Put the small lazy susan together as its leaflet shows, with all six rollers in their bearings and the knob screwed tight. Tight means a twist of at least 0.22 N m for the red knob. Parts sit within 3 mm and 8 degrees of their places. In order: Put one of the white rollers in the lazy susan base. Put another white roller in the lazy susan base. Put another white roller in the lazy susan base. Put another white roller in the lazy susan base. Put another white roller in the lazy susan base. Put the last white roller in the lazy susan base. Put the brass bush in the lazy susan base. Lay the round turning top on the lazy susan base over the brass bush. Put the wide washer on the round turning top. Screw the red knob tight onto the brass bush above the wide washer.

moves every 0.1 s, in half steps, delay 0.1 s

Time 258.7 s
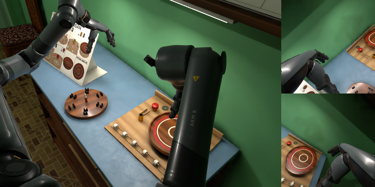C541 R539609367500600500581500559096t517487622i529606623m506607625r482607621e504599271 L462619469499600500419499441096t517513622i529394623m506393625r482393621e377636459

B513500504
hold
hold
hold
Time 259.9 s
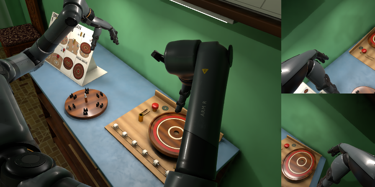C541 R542609371500600500580500559096t517487622i529606623m506607625r482607621e511599277 L464619472500600500420500440096t517513622i529394623m506399624r482396622e382636463

Li500501500m500556461r505560469
Lm500540455r503548451
Lm500516468r501522455
Lr500505476
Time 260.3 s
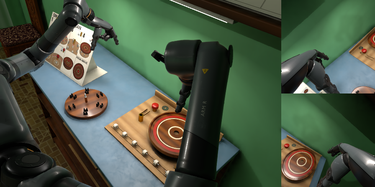C541 R542609371500600500580500559096t517487622i529606623m506607625r482607621e511599277 L464619472500600500420500440071t517513622i529395624m506455583r487458583e382636463

Lm500500496
Lt500499500i500503501r500500497
L502508489500502500500t500494502i499512502e490498501
L506518475500506500500t500488502i498516501e477494502
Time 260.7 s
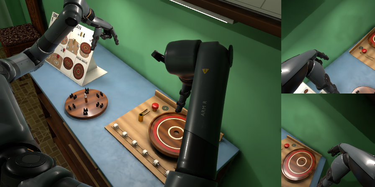C541 R542609371500600500580500559096t517487622i529606623m506607625r482607621e511599277 L464619472500600500420500441070t517513622i529397624m506456575r487460567e382636463

L507524469500516500500t500486501i499513500e467492503
L507524469500528500500t500489500i499510500e466492502
L506524471500534500500t500491499i499511500e472502499
L506524471500536500500t500489500i499512500
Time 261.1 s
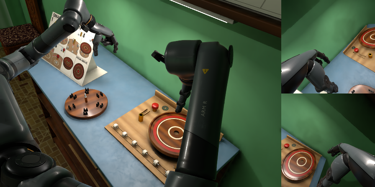C541 R542609371500600500580500559096t517487622i529606623m506607625r482607621e511599277 L465624466499600500412499453045t517497624i527414625m506456575r487460567e376634463

L507524469498536499500t500487500i499511500
L509524470498538499500t500489500i500505500
L509524470500536500500t500491500i500504500
L506524471500536500500t500503500i500503500
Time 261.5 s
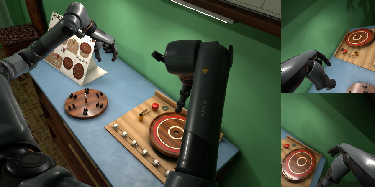C541 R542609371500600500580500559096t517487622i529606623m506607625r482607621e511599277 L467630459500600500402500480026t517484624i526426625m506456575r487460567e374638462

L506524471500536500500t500494499i499513497m500500498r500500498
L509522470498536499500t500499500i500501500m500501500r500499500
L509522470498536499500t500499500i500499500r500500501
L507522469500536500500t500499500i501494501m500500501r500500501
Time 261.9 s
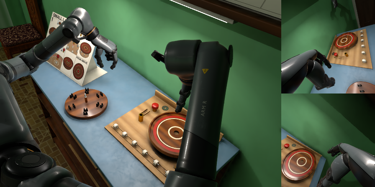C541 R542609371500600500580500559096t517487622i529606623m506607625r482607621e511599277 L469635452500600500401500510020t517481623i526431625m506457575r487459566e375642460

L507522469500536500500t500498500
L507522469500536500500
L507522469500534500500
L507522469500536500500
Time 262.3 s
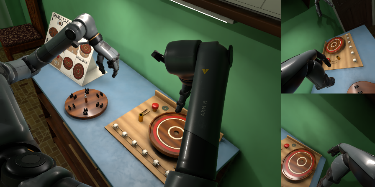C541 R542609371500600500580500559096t517487622i529606623m506607625r482607621e511599277 L470640446500600501406500534020t517479623i526429625m506456575r487460567e376644459

L506522471500536500500
L508522472499536502500
L508522472499536502500
L506522471500536500500
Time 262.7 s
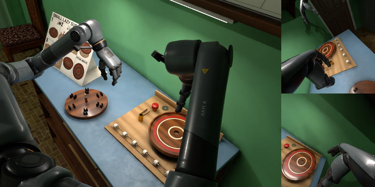C541 R542609371500600500580500559096t517487622i529606623m506607625r482607621e511599277 L472645439499600500420499561020t517479623i526428625m506456575r487460567e381646458

L506522471498536499500
L507524469498536499500
L507524469500536500500
L507524469500536500500
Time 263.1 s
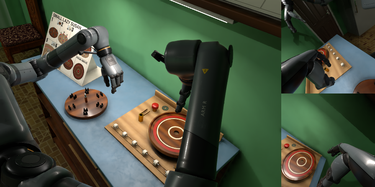C541 R542609371500600500580500559096t517487622i529606623m506607625r482607621e511599277 L473650433500600500437500578020t517479623i526428625m506456575r487460567e384647457

L508522472500534500500
L508524472500534500500
L506524471500536500500
L506524468500536500500
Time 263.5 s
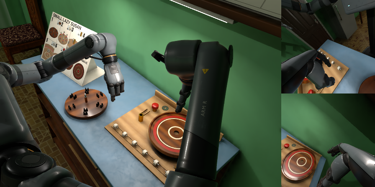C541 R542609371500600500580500559096t517487622i529606623m506607625r482607621e511599277 L475655427500600500460500592020t517479623i526428625m506456575r487460567e390648456

L507522469500536500500e524484503
L509522470500536500500e525480506
L508524472500536500500e527484503
L508526472500536500500e527482503
